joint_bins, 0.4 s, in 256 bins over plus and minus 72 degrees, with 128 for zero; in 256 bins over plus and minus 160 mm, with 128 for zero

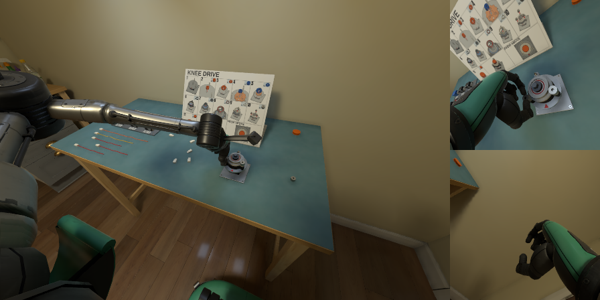R joints 102 116 -114 134 -12 -27 68, 452 -437 132, 62 -33 -71, 78 23 58, 15, tips 17 26 107, 17 68 108, 6 43 74, -10 40 66, -21 39 60. L joints 114 57 -118 127 51 -74 93, 472 190 69, -1 2 -100, -97 -26 0, 3, tips 19 -34 106, 21 -60 107, 6 -44 68, -10 -41 60, -21 -40 54. Torso joints 246. Base. Head 22 36. Camera 133 33 455, 67 30 -67, 37 -93 -4

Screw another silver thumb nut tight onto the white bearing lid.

127 129 130 129 130 128 127 38 128 128 128 128 128 128 128 128 128 128 128 128 128 128 128 135 142 122 125 145 165 62 0 127 128 128 128 127 129 128 128 126 128 127 127 127 128 126 126 128 128 128 128 128
